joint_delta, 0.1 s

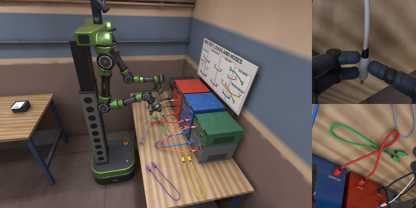R joints 13 -16 130 -8 -71 -142, 437 -281 200, 22 22 -95, -71 70 0, 126, tips 0 -75 146, 12 74 147, -12 74 147. L joints -2 18 73 -39 -102 -57, 580 286 79, 19 10 -98, -51 86 -2, 9, tips 0 13 128, 12 -13 130, -12 -13 130. Torso joints 716. Base. Camera 155 -1332 1061, 20 80 -56, 98 -21 4

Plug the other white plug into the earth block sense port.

Rt500500500i500500500m500500500 L474491540491511444491t500497499i500503499m500502499 B500500500
